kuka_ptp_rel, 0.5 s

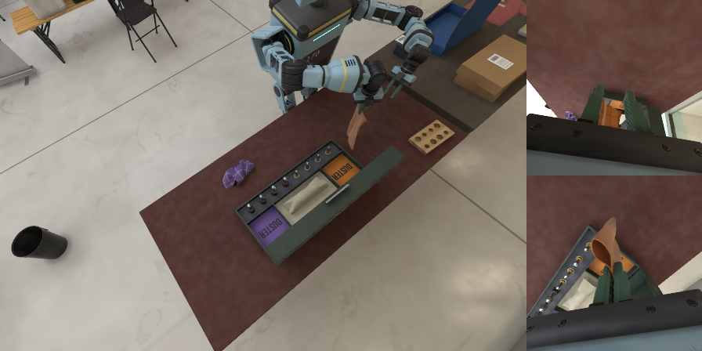R joints 126 26 -107 88 -69 84 -85, 502 -126 1125, 0 0 -100, 61 80 0, 3. L joints 84 48 -72 102 98 -73 -41, 471 158 1014, 0 -49 -87, 100 0 0, 30. Torso joints 494. Base. Camera 890 -882 2036, -40 21 -89, 61 79 -9

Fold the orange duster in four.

R: PTP_REL {A1 -2.69, A2 -0.17, A3 1.59, A4 -9.29, A5 -2.07, A6 2.85, A7 -23.24}
R: GRIP(0.1)
L: PTP_REL {A1 0.06, A2 0.02, A3 0.02, A4 0.06, A5 0.00, A6 -0.02, A7 0.04}
